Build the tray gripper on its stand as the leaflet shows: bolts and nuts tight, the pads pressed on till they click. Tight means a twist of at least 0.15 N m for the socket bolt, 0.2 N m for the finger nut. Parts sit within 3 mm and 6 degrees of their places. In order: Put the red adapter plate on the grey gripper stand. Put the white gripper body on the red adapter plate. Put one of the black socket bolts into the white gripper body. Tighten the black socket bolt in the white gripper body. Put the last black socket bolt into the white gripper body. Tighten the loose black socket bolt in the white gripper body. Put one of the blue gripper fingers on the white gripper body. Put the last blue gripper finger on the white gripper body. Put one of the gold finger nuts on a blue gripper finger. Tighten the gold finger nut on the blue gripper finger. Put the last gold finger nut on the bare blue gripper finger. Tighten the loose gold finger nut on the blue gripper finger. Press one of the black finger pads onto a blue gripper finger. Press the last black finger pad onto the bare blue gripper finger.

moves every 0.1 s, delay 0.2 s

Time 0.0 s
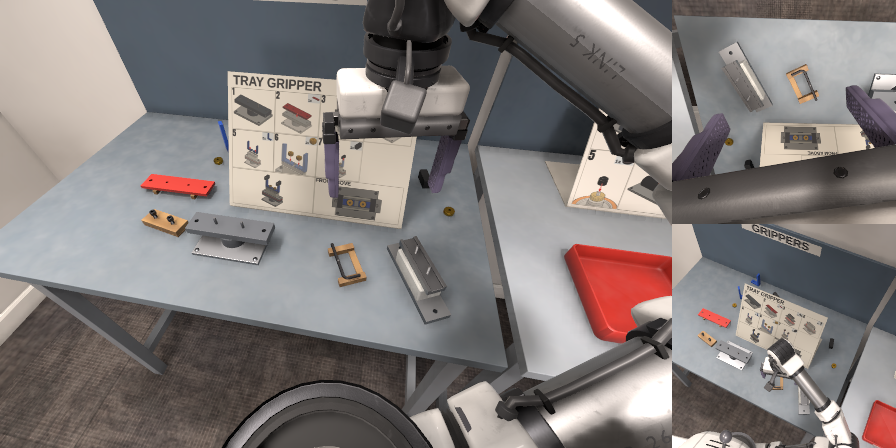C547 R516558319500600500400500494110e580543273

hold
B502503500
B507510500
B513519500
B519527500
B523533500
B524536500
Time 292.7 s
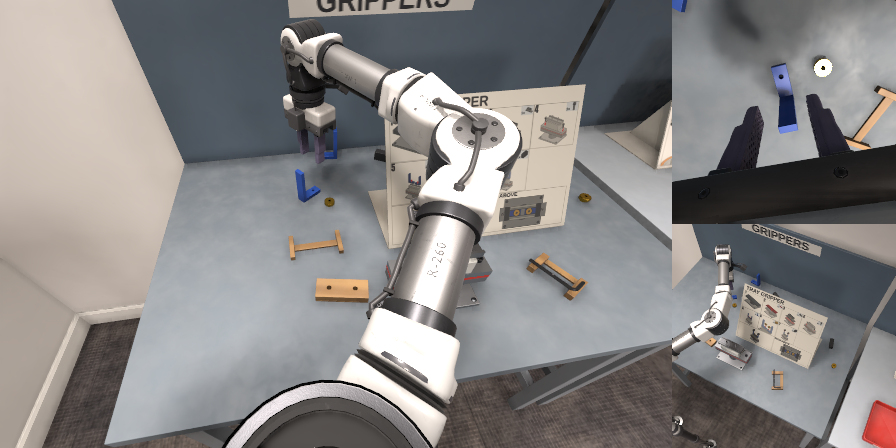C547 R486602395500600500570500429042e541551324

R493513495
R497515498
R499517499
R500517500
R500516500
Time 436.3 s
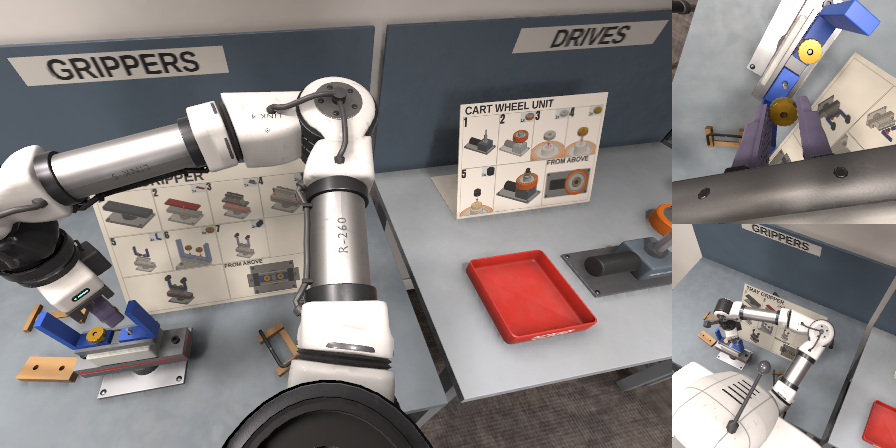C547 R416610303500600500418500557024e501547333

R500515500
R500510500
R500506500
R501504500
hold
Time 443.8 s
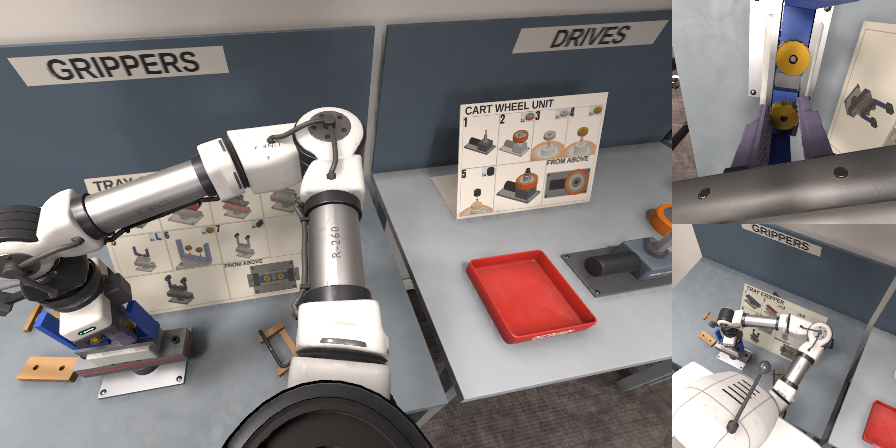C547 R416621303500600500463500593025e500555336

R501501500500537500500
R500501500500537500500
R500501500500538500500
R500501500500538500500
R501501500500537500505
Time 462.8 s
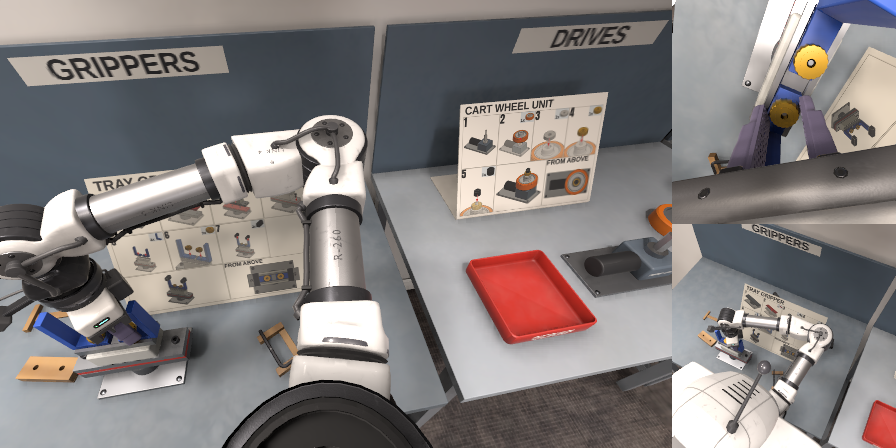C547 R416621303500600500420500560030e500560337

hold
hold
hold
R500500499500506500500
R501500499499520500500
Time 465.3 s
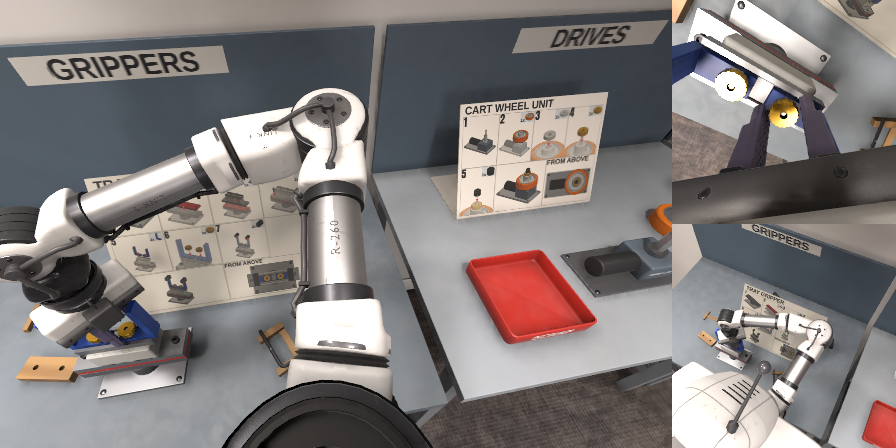C547 R416621302500600501544500590030e500550334

R499500500500455500500
R500500500500455500500
R500500500500455500500
R500500500500454500500e500514503
R500500500500454500500
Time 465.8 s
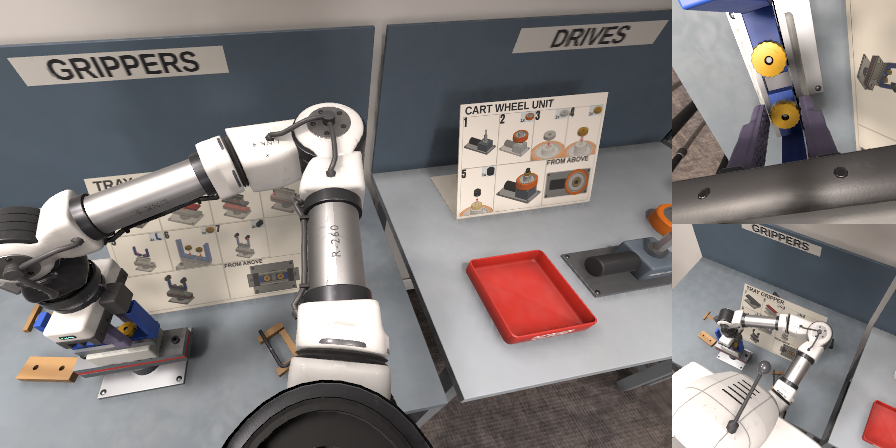C547 R416621302500600501470499596030e499556336

R500500500500455500500
R500500501500462499492
R500500501500479499500
R500500500500493500500
hold
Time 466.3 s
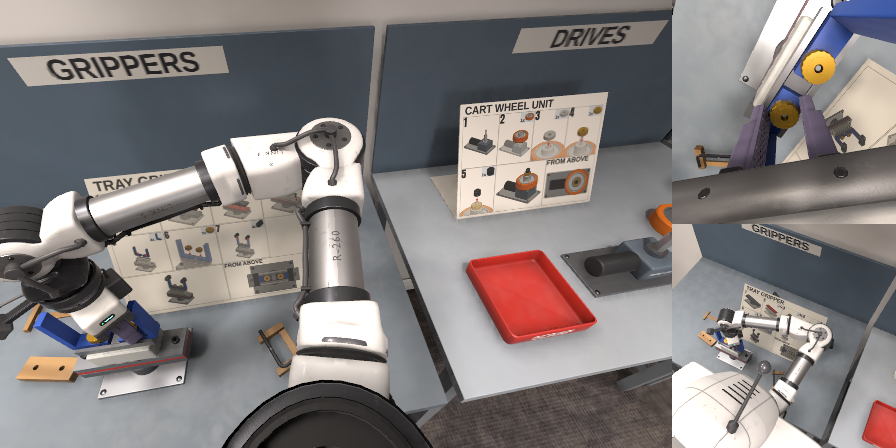C547 R416621303500600501417500555026e499560337

R500500500500506500500
R500500500500521500500
R500500499500533500500
R500500499500537500500
R500501499500537500500
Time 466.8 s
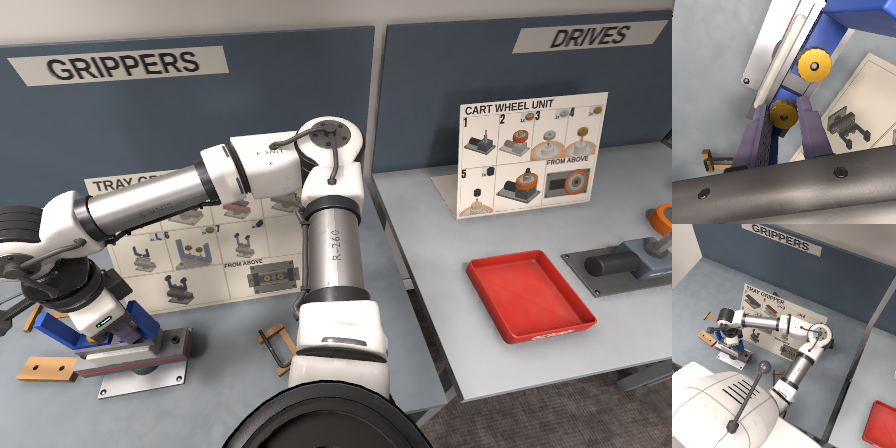C547 R416621303500600501439500579025e499559336

R500501499500538500500
R500501500500538500500
R500501500500538501500
R500501500500538501500
R501501500500538500500
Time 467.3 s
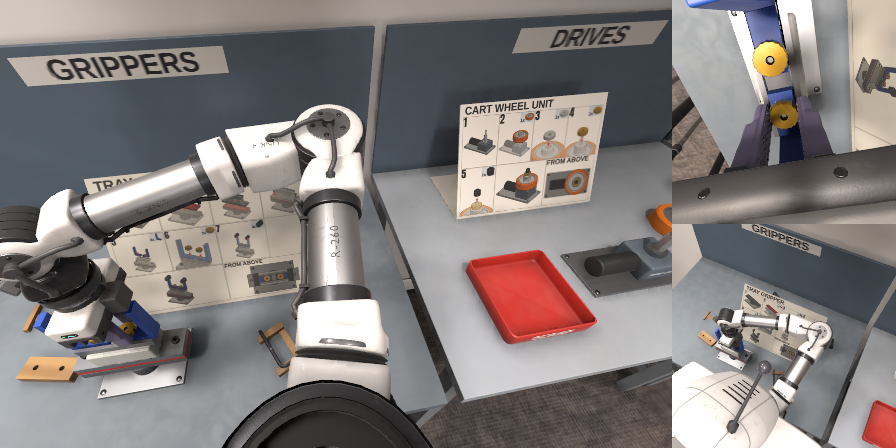C547 R416621303500600500497500600025e500554335

R501501499500537500500e500494498
R501501499500537500500
R501500499500532500500
R501500499500518499500
hold
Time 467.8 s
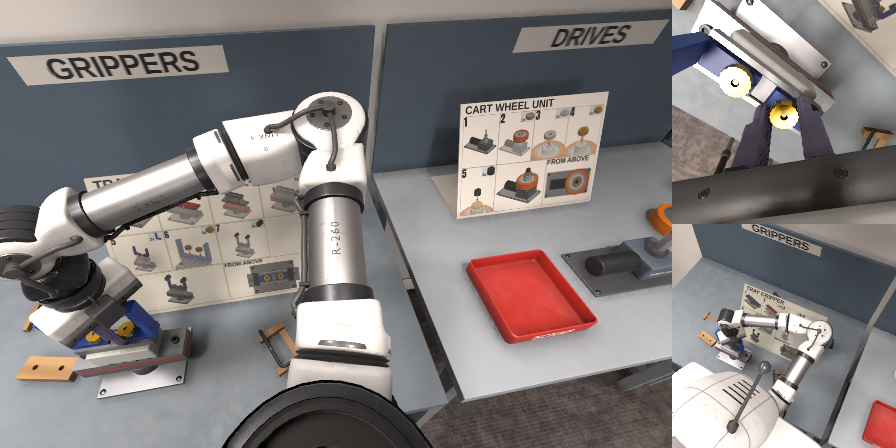C547 R416621303499600501559500581025e500550334

hold
R500500499500500500514
R500500499500500500505
hold
R500500500
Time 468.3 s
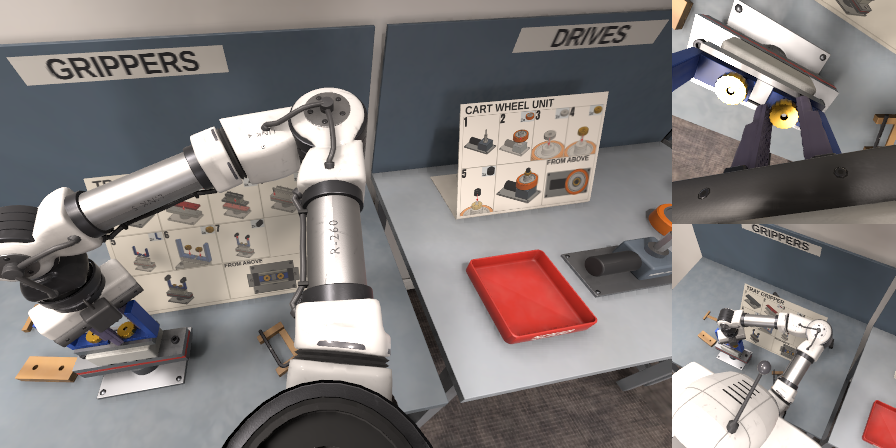C547 R416621302500600501563499577039e500549334

hold
hold
R500500501500498500500
R500500500500485500500
R500500500500467500500
R500500500500457500500
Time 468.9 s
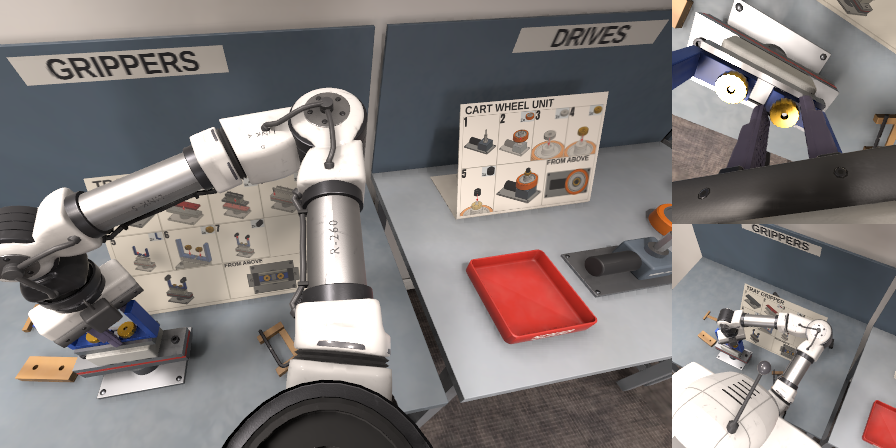C547 R416621303500600501556499583030e500550334

R500500500500455500500
R500499500500455500500
R500499500500454499500
R500500500500454499500
R499500500500455500500
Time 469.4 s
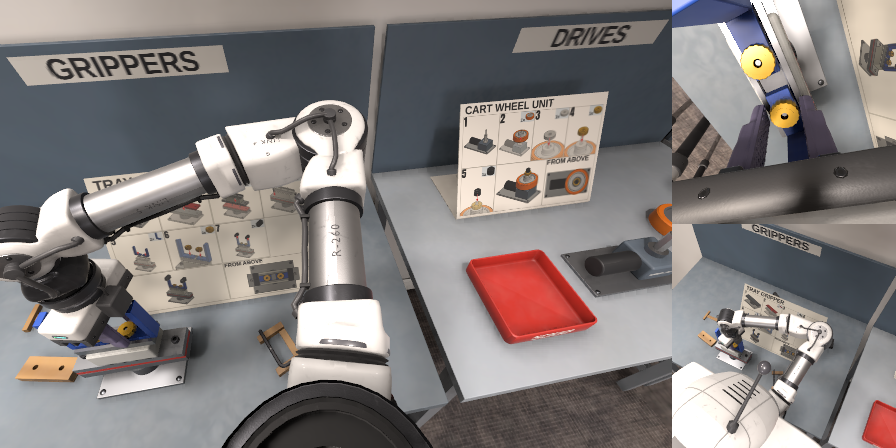C547 R416621303500600501487499599030e500555336

R499500500499455500500
R500500500500456500492
R500500500500469500500
R500500500500487500500
R500500500
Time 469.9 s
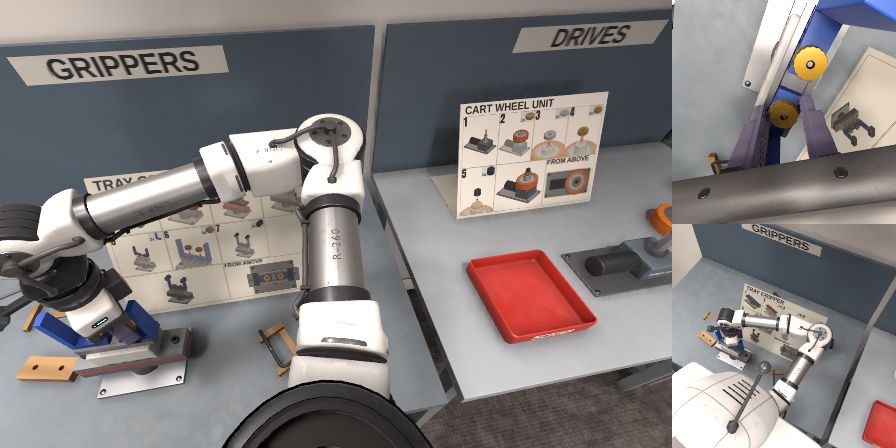C547 R416621302500600500419500559030e500560336

R500500500500501500500
R500500500500513500500e499501500
R500500500500528500500
R500500500500536500500
R500501500500537500500
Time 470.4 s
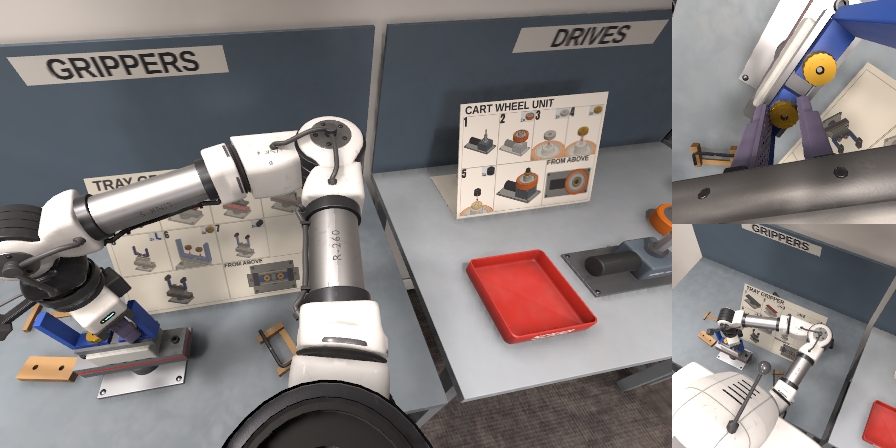C547 R416621303500600500428500570025e499560336

R500501500500538500500
R500501500500538500500
R500501500500538500500
R501501499500538500500
R501501499500538500500
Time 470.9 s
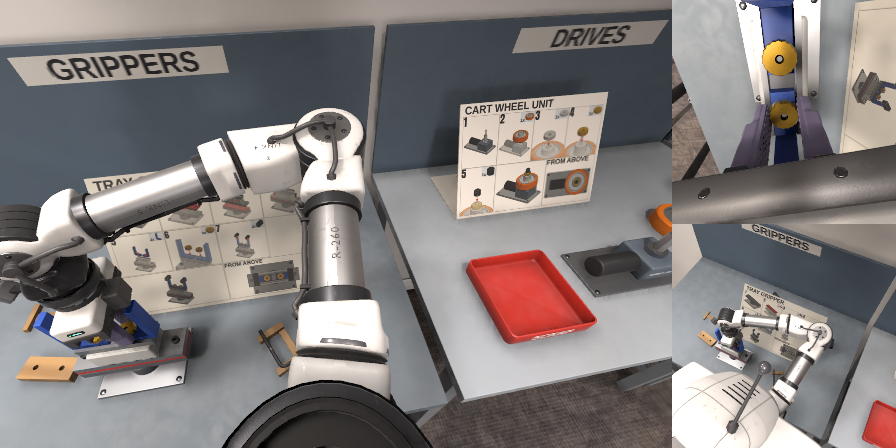C547 R416621303500600500490500599025e499555336

R501501499500537500500
R501501499500537500500
R501501499500537500514e499494498
R501501499500525500505
R501501499500510500500
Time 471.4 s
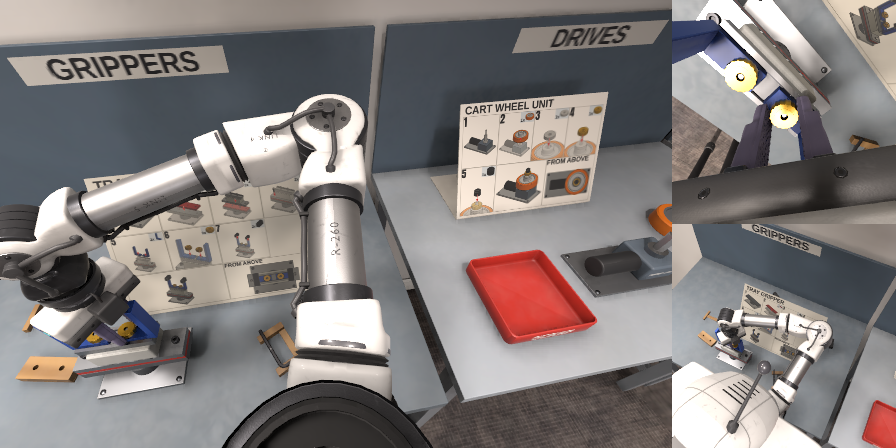C547 R416621303500600501556500583025e500550334

hold
R500500500500499499500
R500500500500485499500
R499500500500467500500
R499500500500457500500
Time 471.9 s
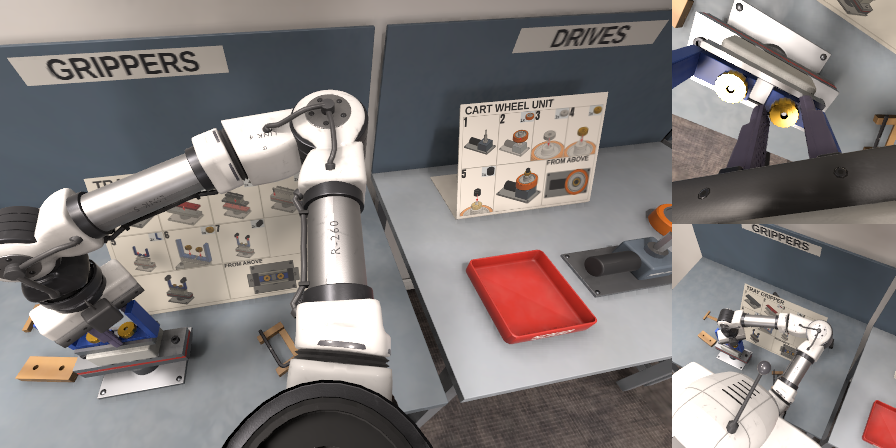C547 R416621303501600501556499583030e499551334

R500500500500455500500
R500500500500454500500
R500500500500454500500
R500500500500455500500
R500500500500455500500
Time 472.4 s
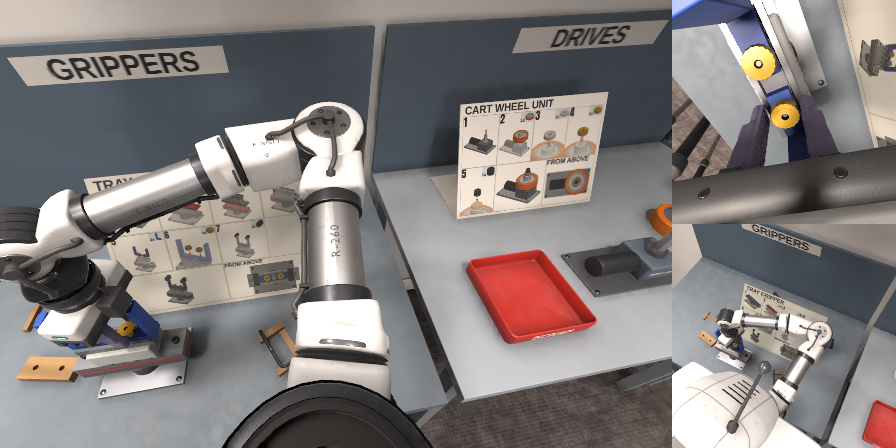C547 R416621303500600501486499599030e500556336

R500500500500455500500
R500499500500456499492
R500500500500469499500
R500500500500487500500
hold
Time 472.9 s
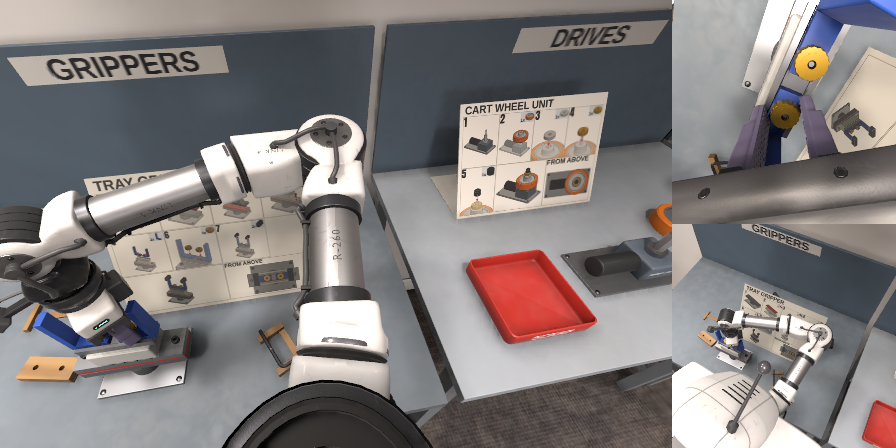C547 R416621302500600500419500559030e499560336

hold
R500500500
R500500500500501500500
R500500500500513500500
R500500500500528500500e500499500
R500500500500536500500
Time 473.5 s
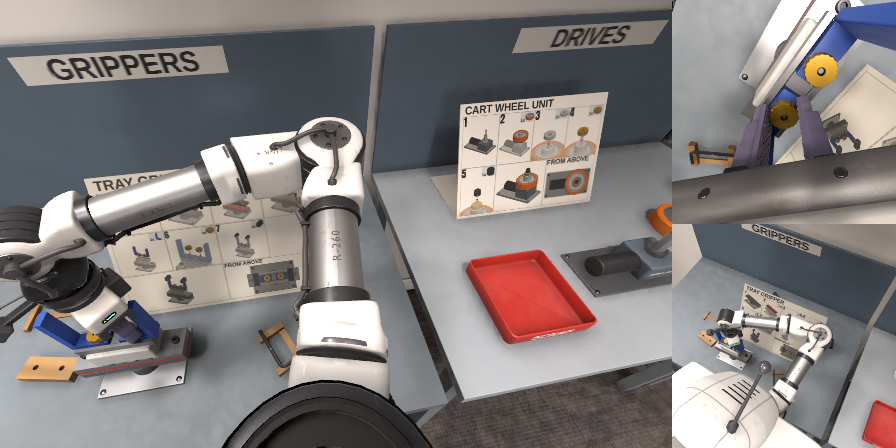C547 R416621302500600501420500560025e499559336

R500500500500537500500
R500500500500537500500
R500500500500538500500
R500500500500538500500
R501500500500538500500
